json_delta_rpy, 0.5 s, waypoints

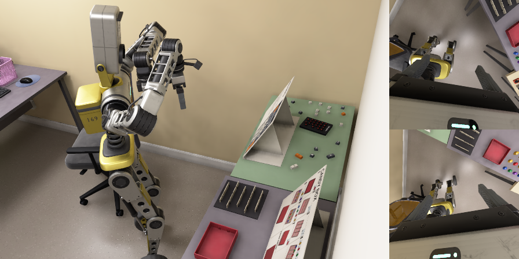R 320 -244 497, 0 0 -100, 0 -100 0, 110. L 203 -130 422, 0 0 -100, 0 -100 0, 110. Base. Camera 276 -1365 1197, 5 79 -61, 98 -16 -12

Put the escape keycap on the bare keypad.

{"right": {"position": {"x": 1.2, "y": -0.1, "z": -0.8}, "rotation": {"roll": 0.0, "pitch": 0.2, "yaw": 0.0}}, "left": {"position": {"x": 1.4, "y": -0.2, "z": -0.4}, "rotation": {"roll": 0.0, "pitch": 0.1, "yaw": 0.0}}, "base": {"forward": 129.4, "left": 12.3, "turn_left": 11.2}}
